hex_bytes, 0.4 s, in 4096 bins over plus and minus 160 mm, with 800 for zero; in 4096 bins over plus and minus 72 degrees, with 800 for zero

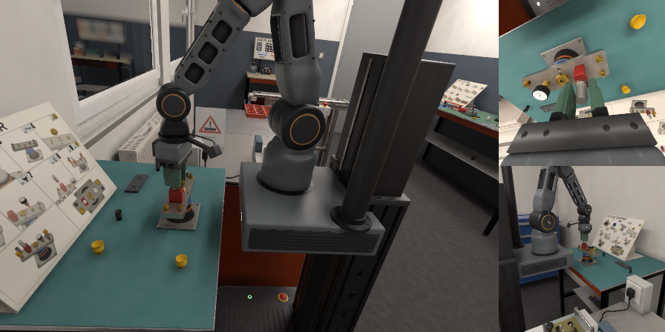R -148 331 570, 0 100 0, -12 0 -99, 24. Base. Camera 480, 4 44 90, 99 -10 0

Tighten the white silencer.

80080080080180279FFFF800800800
